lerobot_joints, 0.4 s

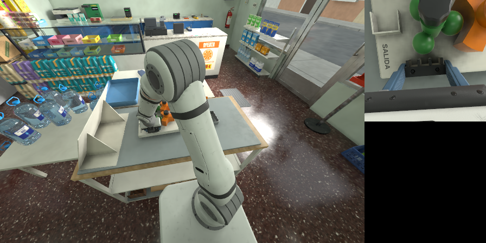R joints -32 25 121 -33 19 61, 511 231 66, 34 0 -94, 1 -100 0, 72. Torso joints 509. Base. Camera 1 136 678, 66 -12 -74, -18 -98 0
{"j1.pos": -31.6, "j2.pos": 25.3, "j3.pos": 121.4, "j4.pos": -33.2, "j5.pos": 18.8, "j6.pos": 61.0, "grip.pos": 65, "t1.pos": 508.9, "forward.pos": 0.0, "left.pos": 0.0, "turn_left.pos": 0.0}

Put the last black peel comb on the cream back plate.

{"j1.pos": -31.7, "j2.pos": 25.4, "j3.pos": 121.3, "j4.pos": -33.4, "j5.pos": 19.0, "j6.pos": 61.2, "grip.pos": 79, "t1.pos": 508.9, "forward.pos": 0.0, "left.pos": 0.0, "turn_left.pos": 0.0}
